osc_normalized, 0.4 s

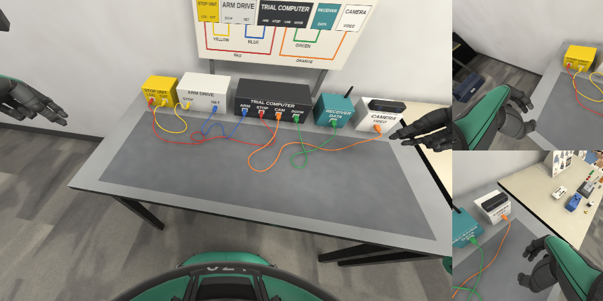R 404 -451 190, 20 39 -90, 10 -92 -38, 32, tips 15 23 125, 24 71 125, 6 70 125, -10 41 66, -22 39 59. L 423 400 239, 4 -32 -95, -69 -69 21, 20, tips 15 -29 124, 24 -64 126, 6 -64 125, -10 -40 66, -21 -39 60. Base. Head 0 49. Camera 114 0 527, 59 0 -80, 0 -100 0

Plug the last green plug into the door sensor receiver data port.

[-0.109, -0.023, 0.055, 0.050, -0.005, 0.060, 0.33, 0.000, 0.000, 0.000, 0.000, 0.000, 0.000, 0.000, 0.000, 0.000, 0.000, 0.000, 0.000, 0.000, 0.000, 0.000, 0.000, 0.000, 0.000, 0.000, 0.000, 0.000, 0.58, 0.000, 0.000, 0.000, 0.000, 0.000, 0.000, 0.000, 0.000, 0.000, 0.000, 0.000, 0.000, 0.000, 0.000, 0.000, 0.000, 0.000, 0.000, 0.000, 0.000]
